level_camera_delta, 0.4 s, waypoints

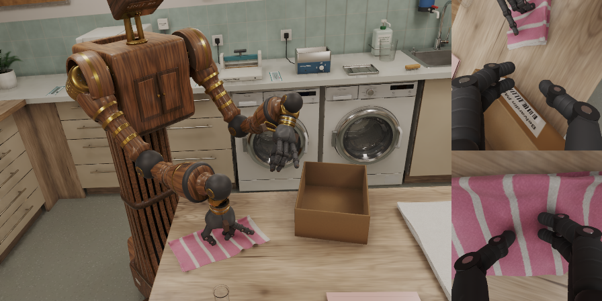R -88 809 932, -8 98 19, 92 0 38, 29, tips 0 -24 145, 23 23 147, 0 22 147, -23 101 131. L 116 663 1110, -32 77 -55, -33 45 83, 32, tips 0 26 145, 23 -24 147, 0 -24 147, -23 -103 129. Camera 827, -4 47 88, 100 9 0

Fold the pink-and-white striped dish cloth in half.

R499505500500500500471t500521500i500488499m500483498r500504496 L500500499502500501499t500500500i500500500m500501500r500500500
